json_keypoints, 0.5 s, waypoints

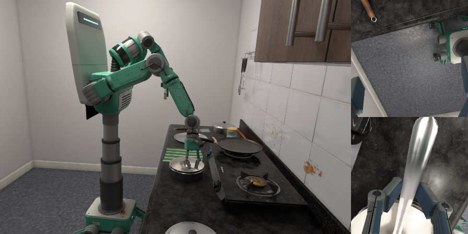R 561 -423 116, 6 -25 -97, -97 -24 0, 21. L 324 439 309, 0 0 -100, 0 -100 0, 116. Base. Camera 536 -1476 612, -6 97 -23, 100 8 5
{"right": {"points": [553.8, -392.7, 231.9, 581.4, -417.7, 116.0, 541.2, -427.5, 115.9]}, "left": {"points": [323.8, 438.8, 429.4, 323.5, 371.0, 309.3, 323.6, 507.0, 309.5]}, "base": [0.0, 0.0, 0.000]}

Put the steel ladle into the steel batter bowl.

{"right": {"points": [545.6, -356.4, 200.8, 567.4, -403.8, 92.2, 547.7, -408.7, 92.3]}, "left": {"points": [323.8, 439.6, 429.0, 323.6, 372.0, 308.8, 323.7, 508.0, 309.3]}, "base": [0.0, -0.5, 0.001]}
